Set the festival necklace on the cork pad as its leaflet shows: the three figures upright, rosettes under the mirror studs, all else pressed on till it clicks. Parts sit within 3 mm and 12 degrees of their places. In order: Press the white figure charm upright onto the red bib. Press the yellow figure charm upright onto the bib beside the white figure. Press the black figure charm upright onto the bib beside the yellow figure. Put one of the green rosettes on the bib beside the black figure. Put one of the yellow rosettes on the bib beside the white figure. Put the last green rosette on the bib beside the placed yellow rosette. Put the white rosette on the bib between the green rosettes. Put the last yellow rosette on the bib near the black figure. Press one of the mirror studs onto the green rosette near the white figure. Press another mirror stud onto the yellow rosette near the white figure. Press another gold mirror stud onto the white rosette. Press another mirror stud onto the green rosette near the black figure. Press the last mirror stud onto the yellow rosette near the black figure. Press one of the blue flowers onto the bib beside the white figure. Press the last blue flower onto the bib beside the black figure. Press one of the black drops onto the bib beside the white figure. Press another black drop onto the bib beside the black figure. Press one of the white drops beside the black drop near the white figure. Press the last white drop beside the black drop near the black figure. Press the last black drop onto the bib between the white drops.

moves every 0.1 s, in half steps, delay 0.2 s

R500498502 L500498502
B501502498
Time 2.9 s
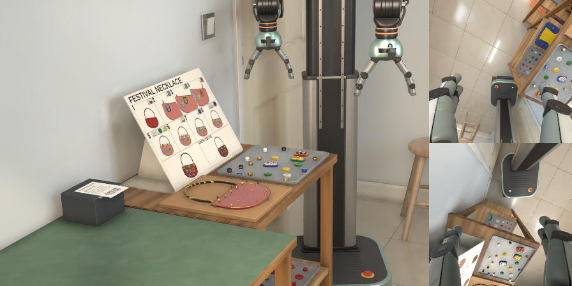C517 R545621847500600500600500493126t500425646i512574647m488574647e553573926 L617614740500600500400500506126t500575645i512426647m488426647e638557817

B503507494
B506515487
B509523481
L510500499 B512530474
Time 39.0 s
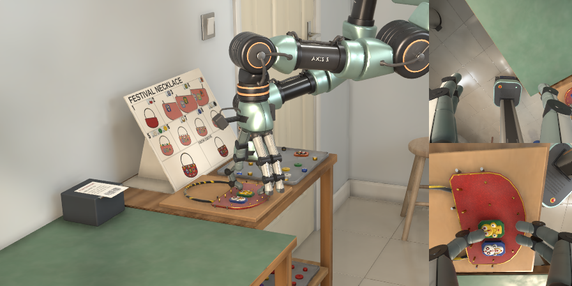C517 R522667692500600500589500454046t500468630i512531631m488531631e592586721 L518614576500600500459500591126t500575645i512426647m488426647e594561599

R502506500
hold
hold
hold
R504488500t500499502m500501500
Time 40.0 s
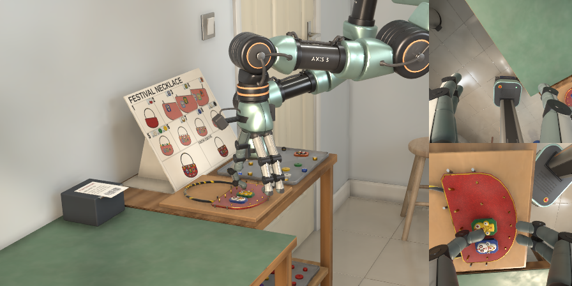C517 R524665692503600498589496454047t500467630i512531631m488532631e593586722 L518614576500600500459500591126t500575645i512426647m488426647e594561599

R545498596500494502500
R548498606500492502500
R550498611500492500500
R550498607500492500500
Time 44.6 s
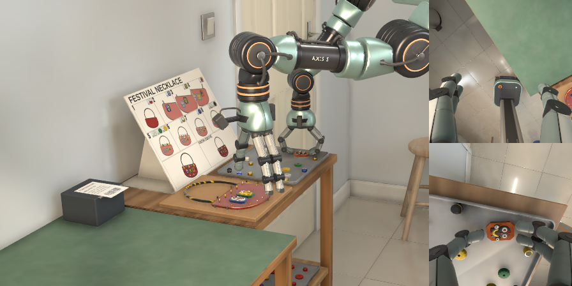C517 R565673785501600500597499477047t500467629i512531631m488532631e610549784 L518614576500600500459500591126t500575645i512426647m488426647e594560599

R502498500t500504500i500494500m500496500
hold
Rm500495500
Rt500506500i500494500m500495500
Rt500501500i500499500m500495500
Rm500495500
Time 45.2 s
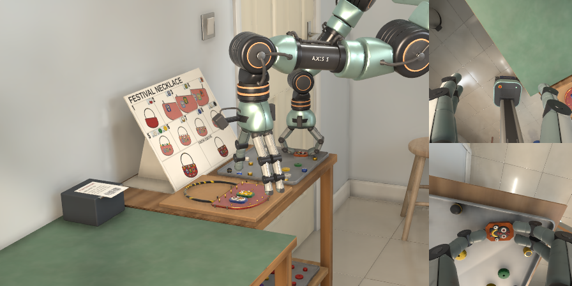C517 R565673785501600500597499477040t500470629i512526631m488528631e610549784 L518614576500600500459500591126t500575645i512426647m488426647e594560599

R502496500t500502499i500497498m500499499
R502492500
R502484500t500504499i500497499m500499499
R502476500
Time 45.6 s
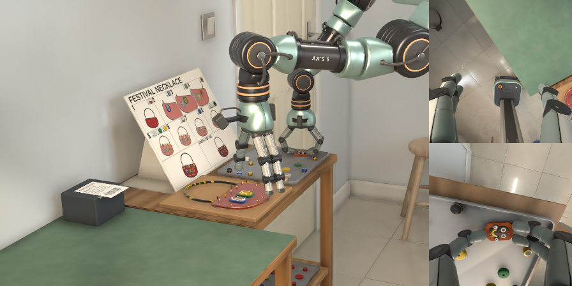C517 R565673785501600500597499477038t500470630i512525631m488525631e610549784 L518614576500600500459500591126t500575645i512426647m488426647e594560599

R502478498
hold
hold
hold
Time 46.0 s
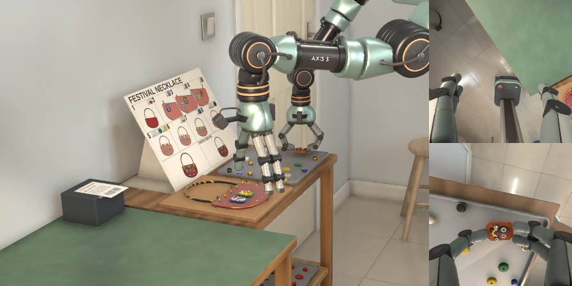C517 R565669785501600500597499477037t500471630i512525631m488525630e609544787 L518614576500600500459500591126t500575645i512426647m488426647e594560599

R502488500
R502480498500502502500
R497474488500512500500
R491474476500526500500
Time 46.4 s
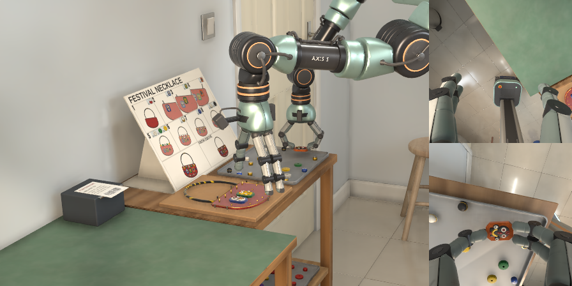C517 R565668785500600500597500477037t500471630i512525631m488525631e608543787 L518614576500600500459500591126t500575645i512426647m488426647e594560599

R480482457500550498500
R471492440500572498500
R462496424498588498500
R459496418498598500500
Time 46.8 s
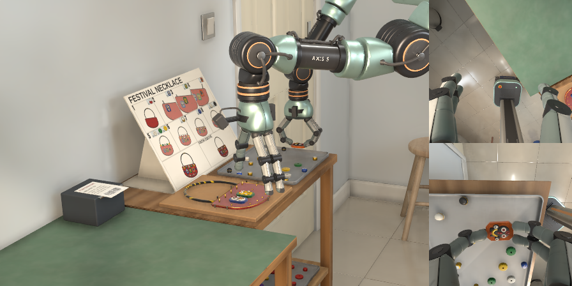C517 R561664779501600500588499452037t500471630i512525631m488525630e606540789 L518614576500600500459500591126t500575645i512426647m488426647e594560599

R457498416498602500500
R457498414498604500500
R457498414498606498500
R459498414498604500500
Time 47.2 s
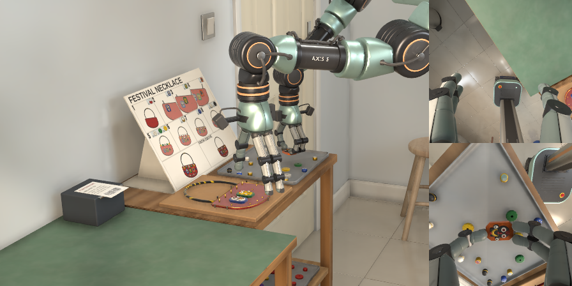C517 R552664762501600498537498407037t500471630i512525631m488525630e606549784 L518614576500600500459500591126t500575645i512426647m488426647e594560599

R457498412498604500500
R457496416498602500500
R457496414498604502500
R457498414498606502500
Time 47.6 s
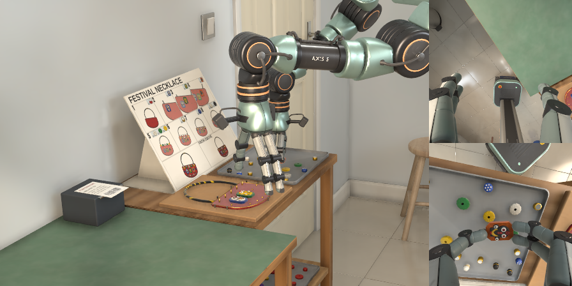C517 R543664745499600497466497406037t500471630i512525631m488525630e607562774 L518614576500600500459500591126t500575645i512426647m488426647e594560599

R459498414498602502500
R459498416498602502500
R457498414500604502500
R457498414500602502500
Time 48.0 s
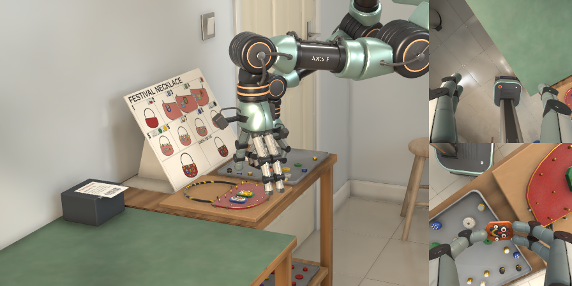C517 R533664725495600497408495462037t500471630i512525631m488525630e604577755 L518614576500600500459500591126t500575645i512426647m488426647e594561599

R462498420500596504500
R466500430500584504500
R477500449500560502500
R486500471500536500500
